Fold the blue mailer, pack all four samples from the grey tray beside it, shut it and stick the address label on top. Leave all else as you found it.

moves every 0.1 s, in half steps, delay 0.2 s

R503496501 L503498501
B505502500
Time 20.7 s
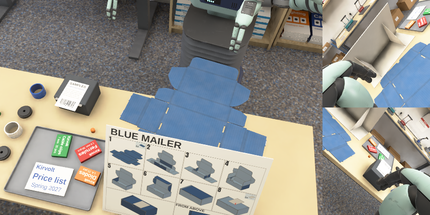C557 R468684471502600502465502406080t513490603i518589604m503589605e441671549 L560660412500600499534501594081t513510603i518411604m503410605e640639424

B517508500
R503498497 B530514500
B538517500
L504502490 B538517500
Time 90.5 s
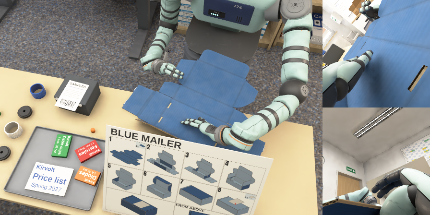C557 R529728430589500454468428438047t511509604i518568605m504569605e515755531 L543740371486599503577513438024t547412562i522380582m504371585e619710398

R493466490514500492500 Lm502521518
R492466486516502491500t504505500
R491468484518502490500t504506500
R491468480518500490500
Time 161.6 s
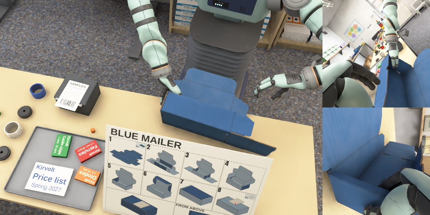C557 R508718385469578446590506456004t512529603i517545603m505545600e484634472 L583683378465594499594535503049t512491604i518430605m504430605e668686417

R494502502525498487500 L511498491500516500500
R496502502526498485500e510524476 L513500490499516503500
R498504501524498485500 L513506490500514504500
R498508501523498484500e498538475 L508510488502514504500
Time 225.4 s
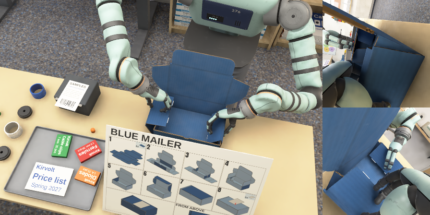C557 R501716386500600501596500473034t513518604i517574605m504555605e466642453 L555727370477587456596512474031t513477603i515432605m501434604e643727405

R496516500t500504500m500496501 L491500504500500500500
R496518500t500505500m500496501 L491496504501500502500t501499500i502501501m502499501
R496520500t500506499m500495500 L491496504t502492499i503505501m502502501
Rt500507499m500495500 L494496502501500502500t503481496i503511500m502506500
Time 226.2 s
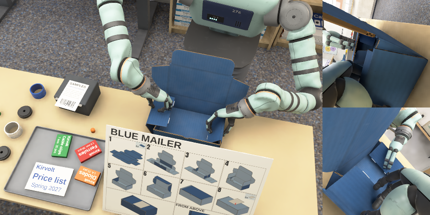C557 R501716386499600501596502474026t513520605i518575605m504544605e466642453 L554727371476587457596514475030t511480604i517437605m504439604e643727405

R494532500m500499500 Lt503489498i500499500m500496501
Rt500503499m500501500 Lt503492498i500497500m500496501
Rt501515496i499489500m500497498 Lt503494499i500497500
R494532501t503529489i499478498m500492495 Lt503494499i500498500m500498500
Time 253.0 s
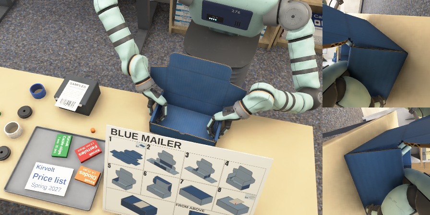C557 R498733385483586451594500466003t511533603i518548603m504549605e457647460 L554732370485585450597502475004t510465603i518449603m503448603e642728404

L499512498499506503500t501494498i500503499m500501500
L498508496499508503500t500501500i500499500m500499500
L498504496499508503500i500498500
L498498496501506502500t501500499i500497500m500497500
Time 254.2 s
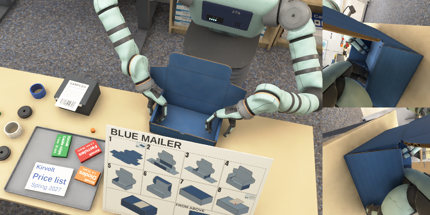C557 R498733384483586452594499465003t511532603i518548603m503549605e457647460 L554724370482591463595506468042t512487604i518432605m503432605e641720398

L503450503528502499500i500501500
L505456502528502499500
L505460502527502497500
L503476501516502497500
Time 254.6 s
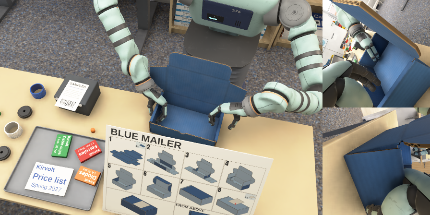C557 R498733385483586452594500465003t511532603i518548603m503549605e457647460 L555712371483597483594511468043t513489604i518433605m503433606e640709393

L500492500
hold
hold
hold
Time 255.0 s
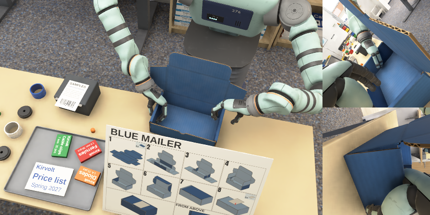C557 R498733384483586452594500465003t511532603i518548603m503549605e457647460 L556706372484599496594514469043t513489604i518433605m503433606e639704391

hold
hold
L497502499
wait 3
R497522499 L506480493510490504500
R497520499 L513462490521480508500
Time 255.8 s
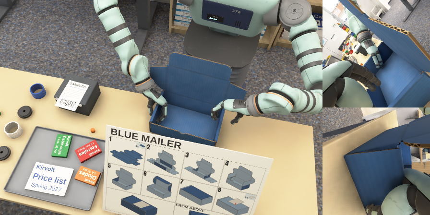C557 R498733384483586452594500465003t511532603i518548603m503549605e457647460 L556707372484599495594514469043t513489604i518433605m503433606e639704391

R497518499 L517456493524476510500
R497516499 L516456497522476510500
L517458499522476510500
R497514499498498501500 L515460500524476510500
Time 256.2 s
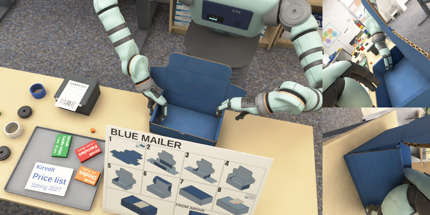C557 R498733384483586452594500466003t511532603i518548603m503549605e457647460 L559699371478597506596523485043t513489604i518433605m503433606e643701391

R497512499 L511464500524476510500
L505466502522476510500
R497512499 L504468505522476510500e516502506
L504470509524476510500
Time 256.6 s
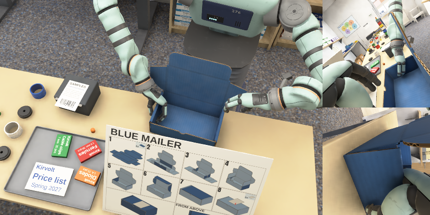C557 R498733384483586451594500466003t511532603i518548603m503549605e457647460 L561690371468593518595531508043t513489604i518433605m503433606e649699392

L507470512524476510500
L508470514522476510500
L508472514522476510500
L507474517524476510500
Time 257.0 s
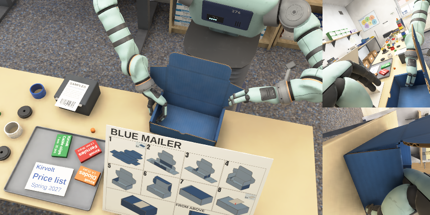C557 R498733384483586451594500466003t511532603i518548603m504549605e457647460 L563682373457586526589535531043t513489604i518433605m503433606e653698393

L507476517524476510500
L507478517522476510500
L510480518522476510500
L510482519524476510500e529500518
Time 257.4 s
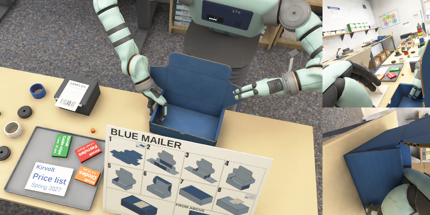C557 R498733384483586451594500466003t511532603i518548603m504549605e457647460 L564676376445578531578534553043t513489604i518433605m503433606e660696396

L509486520524476510500
L505490522522476510500
L502492525522478510500
L500492530522478510500
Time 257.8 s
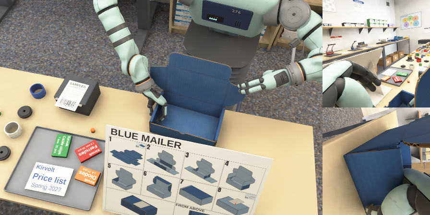C557 R498733384483586451594500466003t511532603i518548603m504549605e457647460 L566673380434568532564529572043t513489604i518433605m503433606e667695400

L496490532522476510500
L493492534524476510500
L491494530524476510500
L488496523522478510500
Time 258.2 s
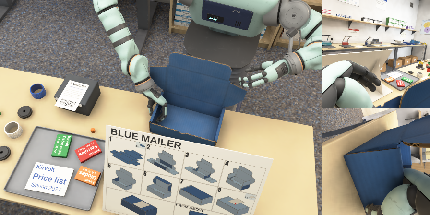C557 R498733384483586451594500466003t511532603i518548603m504549605e457647460 L566670386423557529547520586043t513489604i518433605m503433606e673691405

L481500517517482508500
L475504513512488503500
L471510512
L466516512
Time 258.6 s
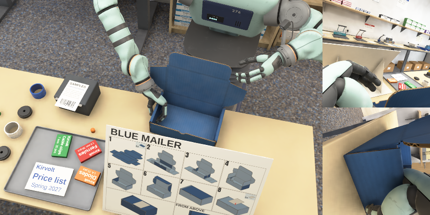C557 R498733384483586451594500466003t511532603i518548603m504549605e457647460 L563670391416548524533510594043t513489604i518433605m503433606e674687405

L461522510
L461524510500500500500
L473516507
hold
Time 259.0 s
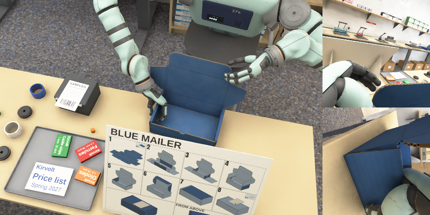C557 R498733384483586451594500466003t511532603i518548603m504549605e457647460 L555674393415547524532508595043t513489604i518433605m503433606e667690400

hold
hold
hold
hold
L500496500
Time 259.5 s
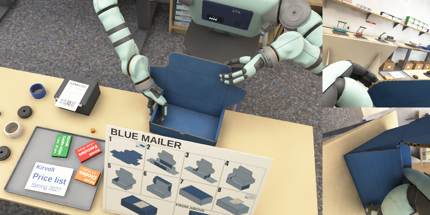C557 R498733384483586451594500466003t511532603i518548603m504549605e457647460 L553676394415547524531508595043t513489604i518433605m503433606e664692398

hold
L498498501
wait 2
Lt500497500i500503500m500503500
Lt500495500i500505500m500506500
Lt500495500i500505500
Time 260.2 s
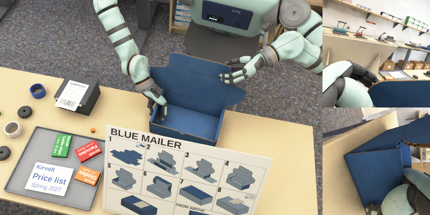C557 R498733384483586451594500466003t511532603i518548603m504549605e457647460 L553675394415547524531508595043t513489604i518433605m503433606e664692398

Lt500495500i500505500m500506500
Lt500496500i500505500m500506500
Lt500496500i500505500m500506500
Lt500496500i500505500m500506500
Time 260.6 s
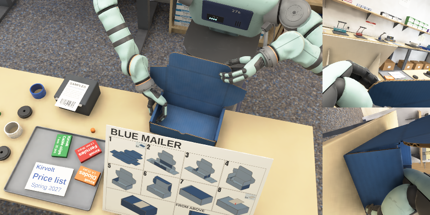C557 R498733384483586451594500466003t511532603i518548603m504549605e457647460 L553675394415547524531508595034t513484604i518438605m503438606e664692398

Lt500496500i500505500m500506500
Lt500495500i500505500m500506500
Lt500495500i500505500m500506500
Lt500495500i500505500m500506499
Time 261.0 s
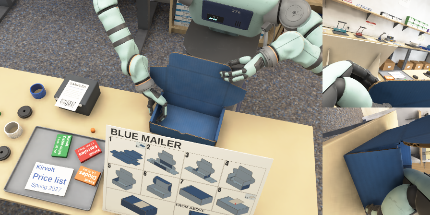C557 R498733384483586451594500466003t511532603i518548603m504549605e457647460 L553675394415547524531508595022t513480605i518444605m503446606e664692398

Lt500495500i500506500m500507499
Lt500495500i500506500m500506500
Lt500495500i500506500m500504500
Lt500495500i500505500m500500499
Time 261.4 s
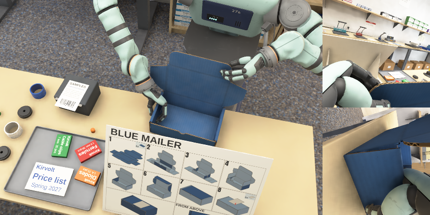C557 R498733384483586451594500466003t511532603i518548603m504549605e457647460 L553676394415547524531508595008t513473605i518451606m503454606e664692398

Lt500499499m500502499
Lt501485494i499510495m501507496
Lt503472485i498519489m501513493
Lt506463477i498524484m501515491
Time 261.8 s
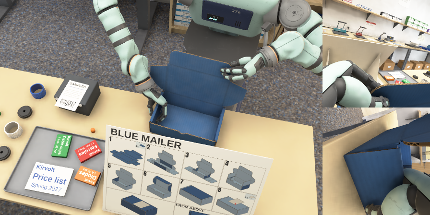C557 R498733384483586451594500466003t511532603i518548603m504549605e457647460 L553675394415547524531508595001t513470605i518456606m503456606e664692398

Li498523486
Li498522486
Lt506465478
hold
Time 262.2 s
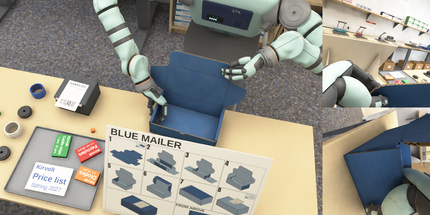C557 R498733384483586451594500466003t511532603i518548603m504549605e457647460 L553676394415547524531508595000t513467604i517459605m504458605e664692398

L500498500502500499500
L497498493516500496500
L494496485530500494500
L493496483534500492500
L494498485535500491500
L494500485535500491500
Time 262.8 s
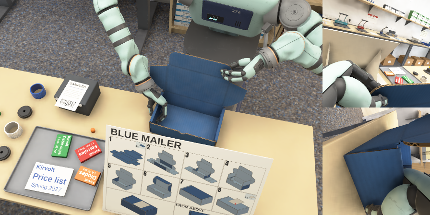C557 R498733384483586451594500466003t511532603i518548603m504549605e457647460 L552676392416546529531497595000t513468604i517459604m504458605e663689397

L496502484535498491500
L495504487535498491500
L495506487535500491500i498520488m501516491
L494506485535498491500
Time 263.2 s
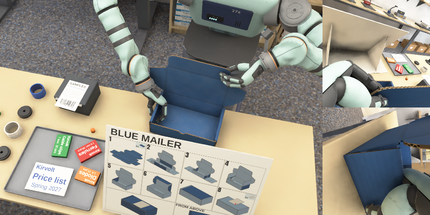C557 R498733384483586451594500466003t511532603i518548603m504549605e457647460 L551676389419542541530470591000t512468604i517460604m504457605e661685395

L493506488535498490500
L493508488535498490500e480502489
L493510488535498491500
L493512490535498491500t509463477i498517490m501517490
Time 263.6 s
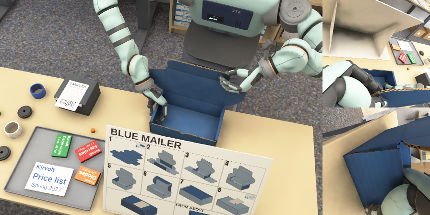C557 R498733384483586451594500466004t511532603i518548603m504549605e457647460 L551677386421535550526446580000t511469604i517461604m503456606e658682393

L494514492537498489500
L494514492537498489500
L494516492535498490500
L495516493535498490500
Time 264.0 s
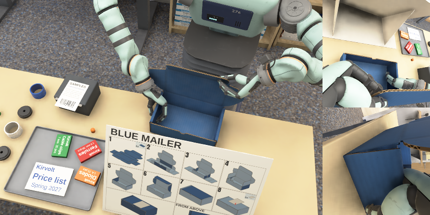C557 R498733384483586451594500466004t511532603i518548603m503549605e457647460 L550679383422526557520425563000t511469604i517461604m504457606e655682392

L496516495535496490500
L496518495535496490500
L496518495535496490500
L496516495534496488500
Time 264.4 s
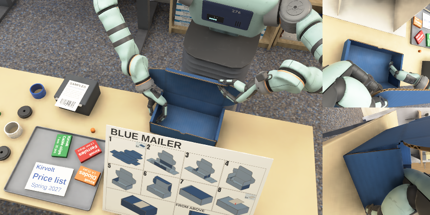C557 R498733384483586451594500466004t511532603i518548603m503549605e457647460 L549682381422516561513410541000t511469604i517461604m504458605e652681390

L495516498534498488500
L496516500534498488500t509463476
L496516500534496488500
L496516500534496488500
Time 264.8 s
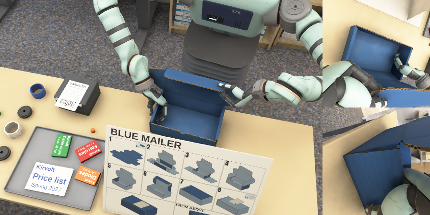C557 R498733384483586451594500466004t511532603i518548603m503549605e457647460 L549685380422506562505401516000t512469604i517461604m504458605e649681389

L496516502532496489500
L496510502518498492500
hold
hold
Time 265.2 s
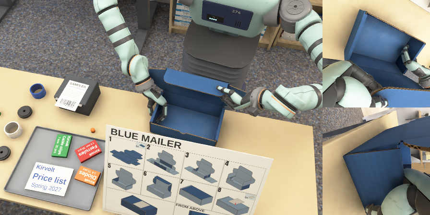C557 R498733384483586451594500466004t511532603i518548603m503549605e457647460 L549687380420498560498400494000t512469604i518461604m504458605e647682389

L497508503
L495512504
L497514503
L498514505
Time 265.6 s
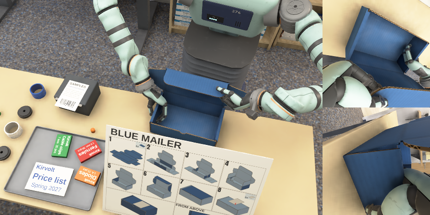C557 R498733384483586451594500466004t511532603i518548603m503549605e457647460 L549688380420496560496401488000t512469604i518461604m504459605e647682389

hold
Lt508463476i498518488m501512492
hold
hold
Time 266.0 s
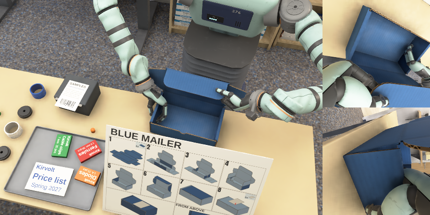C557 R498733384483586451594500466004t511532603i518548603m503549605e457647460 L549690381420496560496401488000t514469604i518460604m504460604e647683389

hold
L497496503486502504500t506465479i498518490m501510493
L498488505473502507500t503483493i499508496m501505497
L498484505467502510500t500501500i500500499m499500500
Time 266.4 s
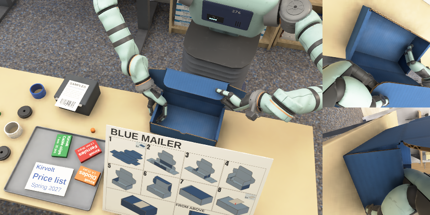C557 R498733384483586451594500466004t511532603i518548603m503549605e457647460 L549690381420496560496401488000t514468604i518459604m503460604e647683389

L498482505467504510500i500499500m499500500
L500482504467504510500t501501500i500498500m500499500
L501484506467502510500t501500499i500497500m500498499
L501484506469504509500t501502499i500496500m500496499e508504503
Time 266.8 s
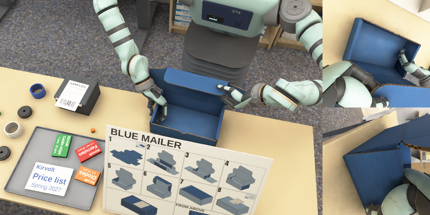C557 R498733384483586451594500466004t511532603i518548603m503549605e457647460 L549687382421504562503401511001t513472604i517458604m503459605e650682390

L501486506468504507500t500507499i500490501m500488499
L502486506466504508500t499514500i500484501m500482501
L504486505466506508500t499519500i500481501m500484501
L509488505468506507500t499513501i500484501m500484501
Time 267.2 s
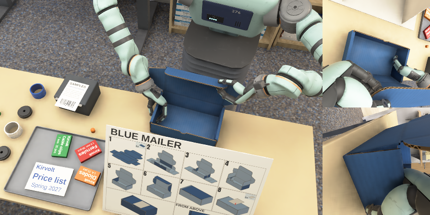C557 R498733384483586451594500466003t511532603i518548603m503549605e457647460 L550684383422515561510407535010t514475604i517453604m503453604e652681391

L510490504468506507500t499505500
L512490502469506504500
L513484501468508503500t500499500
L521480498469512498500
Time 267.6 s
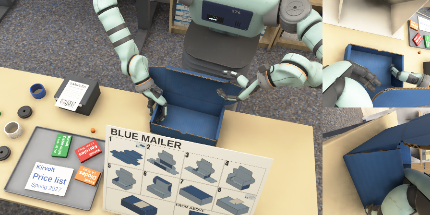C557 R498733384483586451594500466003t511532603i518548603m503549605e457647460 L552681384424526559517419556046t513491604i517432606m503433605e656680392

L530478494471512493500
L537478491471514493500
L541476489471514493500
L541480489472512490500
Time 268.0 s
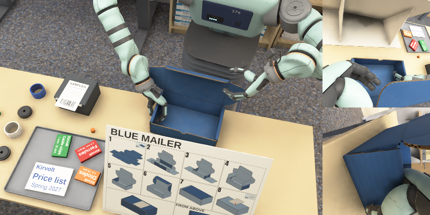C557 R498733384483586451594500466003t511532603i518548603m503549605e457647460 L557677383429540557521434572047t513491604i517431606m503431605e659677394

L538484493470512486500
L537486495473512483500e509484507
L537488495476510480500
L537490495475510478500
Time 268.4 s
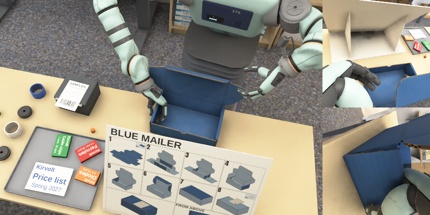C557 R498733384483586451594500466003t511532603i518548603m503549605e457647460 L566674381438558553524450583047t513491604i517431606m503431605e664673397

L535490496475510478500
L536492498475508478500
L538492497475508478500
L538492497475510478500
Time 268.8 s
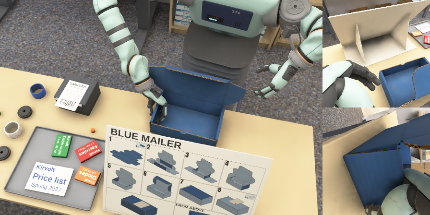C557 R498733384483586451594500466003t511532603i518548603m503549605e457647460 L575672380452576544524463590047t513491604i517431606m503431605e666668399

L534492499478508479500
L520496500486504487500
hold
hold
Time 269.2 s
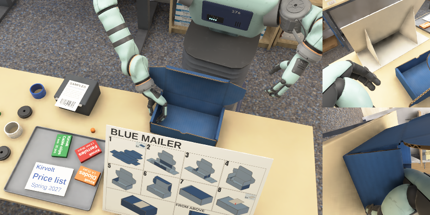C557 R498733384483586451594500466004t511532603i518548603m503549605e457647460 L584671379468589531525476594047t513491604i517431606m503431605e669663402

L497498499
R497510499t503517493i499492497m500493497
R497508499500498500500t501506498i500497499m500498499
R497506499502498499500t500499500i500501500m500501500
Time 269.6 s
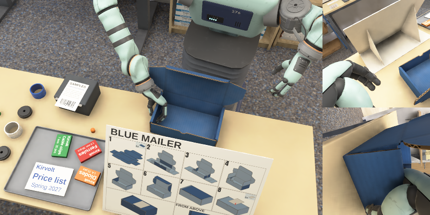C557 R498733384483586451594500466004t511532603i518548603m503549605e457647460 L584671379470591529525478594047t513491604i517431606m503431605e669663402

R497500499501498497500t500499500i500501500m500501500
R497492499501498497500t500499500i500502500m500502500
R498486501503496497500t500498500i500502500m500502500
R499478503505496496500t501493500i500506501m500507500
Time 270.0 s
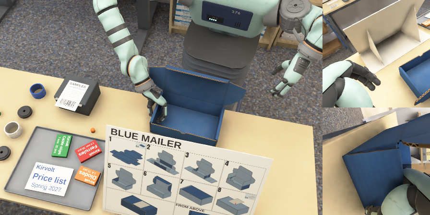C557 R498733384484586452594499467007t511530603i518550604m503550605e457647460 L584671379470591530525478594047t513491604i517431606m503431605e669663402

R502466504510498493500t501487501i500513501m500512500
R502454504518500490500t501483501i500518501m500515500 L502498504
R499446503521500489500t501487501m500511500
R497440499523498488500t501492500i499506500
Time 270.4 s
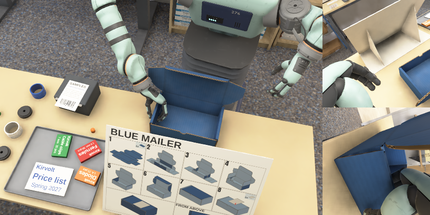C557 R498728384488589456595497469021t511523604i518557605m503558605e458644462 L584671379470591530525478594047t513491604i517431606m503431605e669663403

R492432497524498490500
R486428497524498490500e510486498
R483440496522500491500e500504494
R478458494522504491500 Le492508492
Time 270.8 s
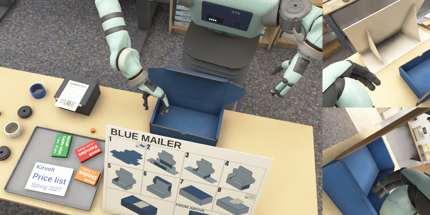C557 R498718384496595470595495469045t512511605i518569605m503568605e462636463 L584671379470591530525478594047t513491604i517431606m503431605e670663403

R476476490516516491500e496516491
R476490489508528494500e487516501
R472494490505534496500
R470496491505534496500e489512505
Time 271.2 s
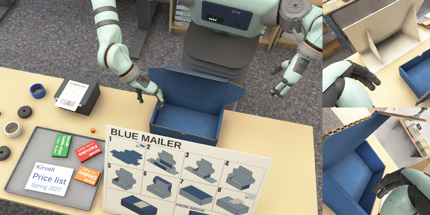C557 R494707383502599487593493464046t512510604i517569605m503568605e461637462 L584671379470591530525477594047t513491604i517431606m503431605e669663402

R469498489505534496500
R466500486505534496500e490514502
R463500485505534496500
R463502485505534496500e491514499
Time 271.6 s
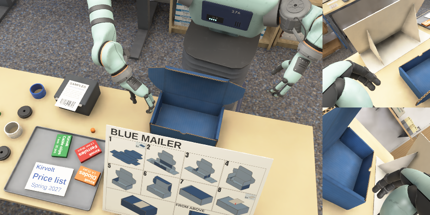C557 R487706381503600491580492441046t512510604i517569605m503568605e459638465 L584671379470591530525478594047t513491604i517431606m503431605e669663402

R462500488505534496500
R460498487504534494500e494512496
R457496486505532496500
R455496486505532496500e498510494
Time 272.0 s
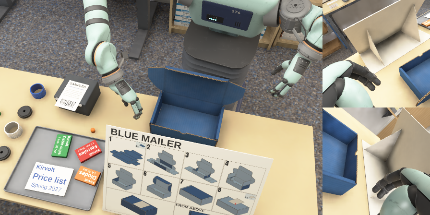C557 R480707378505600494562492422046t512510604i517569605m503568605e457640466 L584671379470591530525478594047t513491604i517431606m503431605e670663403

R454496485505534496500
R452496484505534496500e503508488
R449496482505534496500
R445498484505534496500
